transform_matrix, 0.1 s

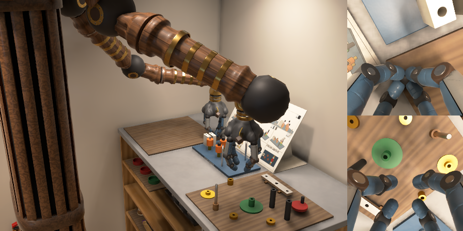R 541 -235 161, 0 0 -100, 0 100 0, 40, tips 0 -30 179, 30 0 179, 0 30 179, -30 0 179. L 766 299 26, 0 0 -100, -94 -34 0, 10, tips 0 14 177, 14 0 178, -1 -15 177, -15 1 177. Base. Camera -222 -1219 826, 41 83 -36, 89 -45 -1
right matrix: -1.000 0.000 -0.002 0.541 0.000 1.000 0.001 -0.235 0.002 0.001 -1.000 0.161; gripper: 0.040; thumb: 0.000 -0.030 0.179; index: 0.030 0.000 0.179; middle: 0.000 0.030 0.179; ring: -0.030 0.000 0.179
left matrix: 0.338 -0.941 0.000 0.766 -0.941 -0.338 -0.001 0.299 0.001 0.001 -1.000 0.026; gripper: 0.010; thumb: 0.000 0.014 0.177; index: 0.014 0.000 0.178; middle: -0.001 -0.015 0.177; ring: -0.015 0.001 0.177
base: 0.000 0.000 0.000

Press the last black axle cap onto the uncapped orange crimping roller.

right matrix: -1.000 0.000 -0.003 0.541 0.000 1.000 0.000 -0.235 0.003 0.000 -1.000 0.161; gripper: 0.039; index: 0.029 0.000 0.179; middle: 0.000 0.029 0.179; ring: -0.029 0.000 0.179
left matrix: 0.338 -0.941 0.000 0.766 -0.941 -0.338 -0.001 0.299 0.001 0.000 -1.000 0.035; gripper: 0.000; thumb: 0.000 -0.006 0.165; index: -0.016 0.000 0.157; middle: 0.000 0.014 0.157; ring: 0.014 0.000 0.157
